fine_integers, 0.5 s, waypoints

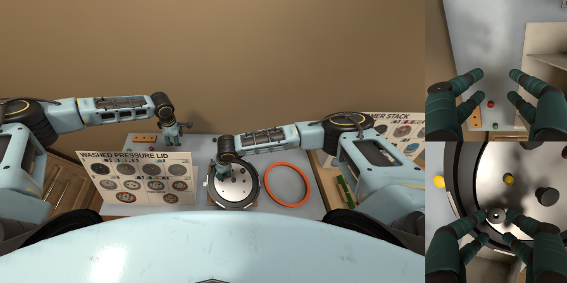R 327 -32 91, -3 7 -100, -94 -35 1, 24, tips 19 -20 132, 19 20 131, -19 17 131, -19 -18 131. L 460 171 156, 0 0 -100, -100 3 0, 34, tips 18 25 131, 19 -25 131, -19 -25 131, -19 25 131. Base. Head 0 60. Camera 121 1 730, 49 0 -87, 0 -100 0
32717,-3178,9141,-25481,17627,1068,2398,1874,-1987,13152,1857,2031,13142,-1857,1723,13125,-1857,-1808,13094,45986,17070,15607,-21867,22526,31,3412,1832,2528,13094,1857,-2504,13123,-1857,-2454,13079,-1857,2473,13090,0,0,0,-6,10523

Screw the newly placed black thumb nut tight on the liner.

32517,-3178,9141,-25751,17284,1112,505,1879,95,12242,1857,-881,11750,-1857,-895,11907,-1857,812,11923,46007,17055,15620,-21862,22521,37,3394,1831,2600,13097,1857,-2494,13129,-1857,-2418,13119,-1857,2451,13101,22,-10,3,-4,10518
